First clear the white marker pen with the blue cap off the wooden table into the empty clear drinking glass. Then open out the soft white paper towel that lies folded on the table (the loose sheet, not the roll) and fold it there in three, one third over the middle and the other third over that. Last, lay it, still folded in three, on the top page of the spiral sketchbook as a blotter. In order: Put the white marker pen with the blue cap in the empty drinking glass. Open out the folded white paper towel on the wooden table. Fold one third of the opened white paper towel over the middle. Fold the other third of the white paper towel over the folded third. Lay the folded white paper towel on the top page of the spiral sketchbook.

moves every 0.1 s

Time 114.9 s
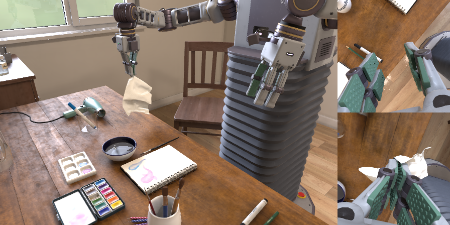C526 R458577512500600500578500562002e500535602 L561561398474597499495500600045e672517370

R479497550500499500500
R483498543501499500500
R487498533
R493498518
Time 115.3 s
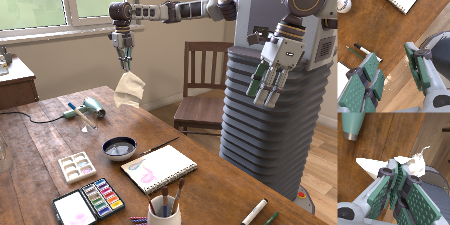C526 R451576530500600501578499563002e506527613 L561561398474597499495500600045e672517370

hold
hold
R502498500
hold
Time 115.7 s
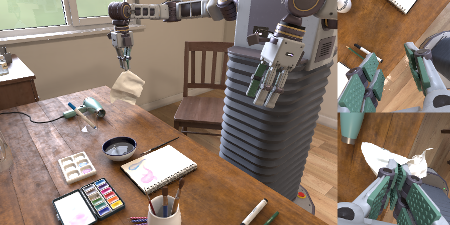C526 R450576531500600501578499563002e506526614 L560561397474597499495500600045e672517370

hold
hold
R501499500
hold
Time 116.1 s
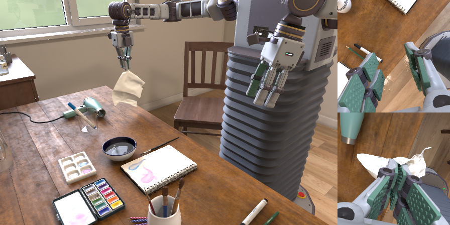C526 R450576531500600501578499563002e507526614 L561561398474597499495500600045e672517370

hold
hold
hold
hold
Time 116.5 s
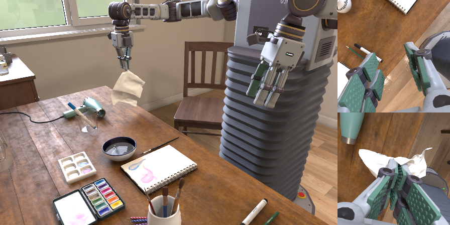C526 R450576531500600501578499563002e506526614 L561561398474597499495500600045e672517370

hold
hold
hold
hold
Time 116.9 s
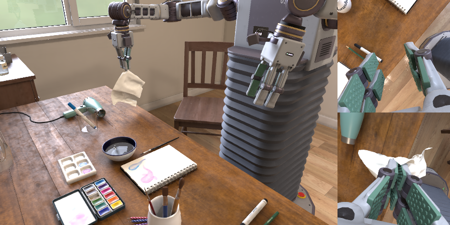C526 R450576531500600501578499563002e507526614 L561561398474597499495500600045e672517370

hold
hold
R495502508
R489506515
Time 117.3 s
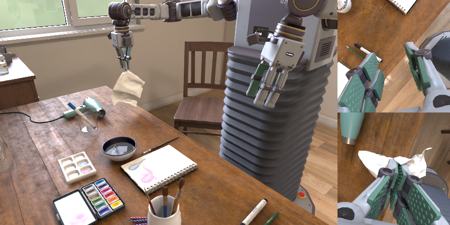C526 R449577532500600501578499563002e507526614 L561561397474597499495500600045e672517370

R489510515
R495512508
R505511495
R512508483
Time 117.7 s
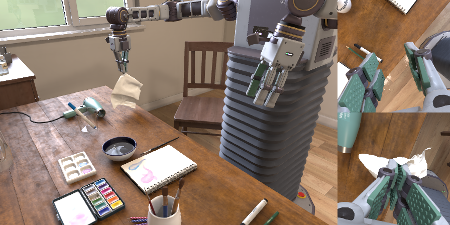C526 R447582535501600501578499563002e508526615 L561561398474597499495500600045e672517370

R516507476
R516507474
R514507475
R513507476
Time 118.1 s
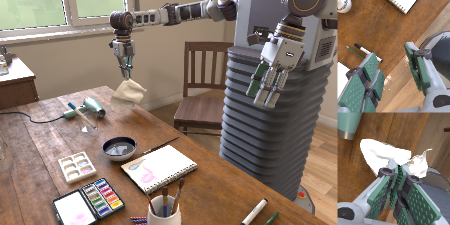C526 R452586525500600501578499563002e505531611 L561561397474597499495500600045e672517370

R513508475
R512509474
R511509474
R509509474
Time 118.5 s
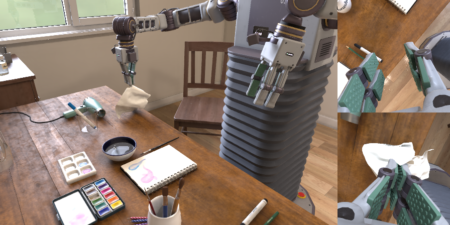C526 R457590514500600501578499563002e501537604 L561561398474597499495500600045e672517370

R509511475
R510512476
R510512478
R509510482
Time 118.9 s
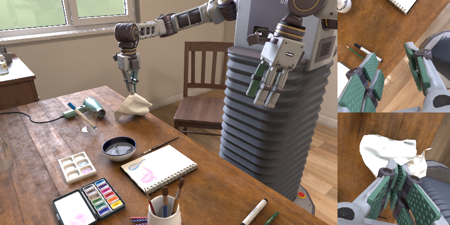C526 R460595504500600501578499563002e499543596 L561561397474597499495500600045e672517370

R505505490
R503501497
hold
hold
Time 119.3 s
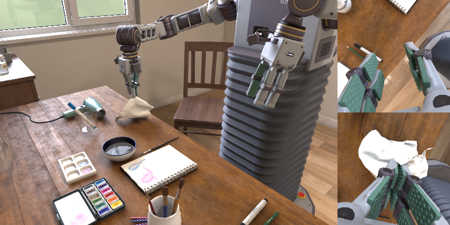C526 R461597501500600501578499563002e498545594 L561561397474597499495500600045e672517370

hold
hold
hold
hold
R505504489
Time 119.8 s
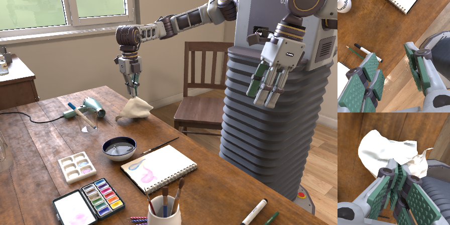C526 R461597501500600501578499563002e498545594 L561561397474597499495500600045e672517370

R508510479500501500500
R511514474
R511514474499501501500
R512516475499501501500
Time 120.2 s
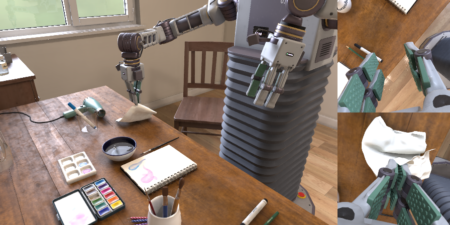C526 R465603491500600501578499562002e497550586 L561561397474597499495500600045e672517370

R512517476499502500500
R510518476
R509519476
R509518477
